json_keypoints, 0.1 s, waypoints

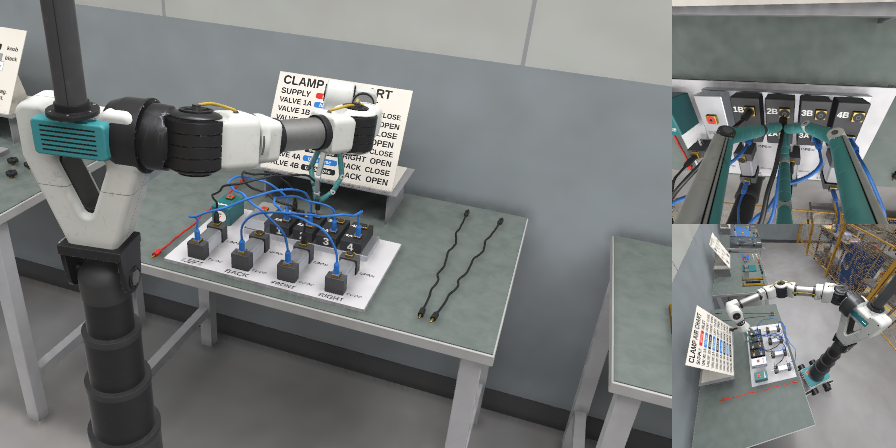R 606 -327 965, -21 10 -97, -61 -79 5, 3, tips 0 -10 199, 5 4 198, -6 5 199. Base. Camera -1025 -636 1803, 86 14 -48, 18 -98 5
{"arm": {"points": [630.6, -339.1, 1082.2, 612.8, -318.3, 964.8, 598.7, -336.4, 966.0], "thumb": [0.0, -10.1, 199.4], "index": [4.9, 3.8, 198.3], "middle": [-5.6, 4.8, 199.0]}, "base": [0.0, 0.0, 0.000]}

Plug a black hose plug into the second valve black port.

{"arm": {"points": [630.7, -339.4, 1080.6, 612.1, -319.5, 963.3, 599.9, -335.3, 964.2], "thumb": [0.0, -3.4, 197.3], "index": [-1.1, -0.2, 195.8], "middle": [0.7, -0.8, 196.0]}, "base": [0.0, -0.2, 0.000]}
